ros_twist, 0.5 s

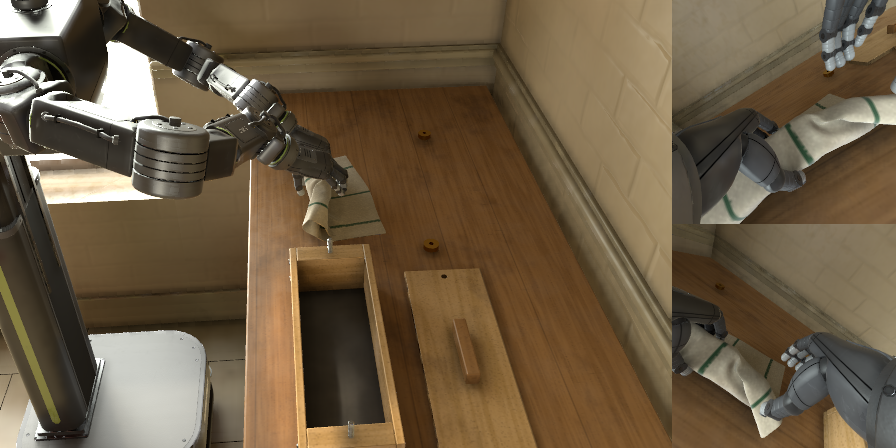R 528 -97 102, 14 19 -97, 99 4 15, 60, tips 13 3 105, 18 76 105, 3 76 105, -11 76 102, -23 78 91. L 531 15 45, 13 -25 -96, -99 0 -14, 27, tips 14 -10 104, 17 -54 105, 1 -44 107, -11 -43 103, -24 -75 92. Base. Camera 474 -1210 893, 6 78 -62, 100 -8 0

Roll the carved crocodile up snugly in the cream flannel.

right_twist: {linear: {x: -0.029, y: 0.027, z: -0.016}, angular: {x: 0.03, y: -0.61, z: 0.00}}
right_gripper: {position: 0.060}
right_thumb: {thumb_x: 0.000, thumb_y: 0.000, thumb_z: 0.000}
right_index: {index_x: 0.000, index_y: 0.000, index_z: 0.000}
right_middle: {middle_x: 0.000, middle_y: 0.000, middle_z: 0.000}
right_ring: {ring_x: 0.000, ring_y: 0.000, ring_z: 0.000}
right_little: {little_x: 0.000, little_y: 0.000, little_z: 0.000}
left_twist: {linear: {x: -0.003, y: 0.000, z: -0.002}, angular: {x: -0.10, y: 0.64, z: -0.03}}
left_gripper: {position: 0.011}
left_thumb: {thumb_x: 0.000, thumb_y: 0.000, thumb_z: 0.000}
left_index: {index_x: 0.000, index_y: 0.000, index_z: 0.000}
left_middle: {middle_x: 0.000, middle_y: 0.000, middle_z: 0.000}
left_ring: {ring_x: 0.001, ring_y: 0.003, ring_z: 0.000}
left_little: {little_x: 0.000, little_y: 0.000, little_z: 0.000}
cmd_vel: {linear: {x: 0.000, y: 0.000}, angular: {z: 0.000}}
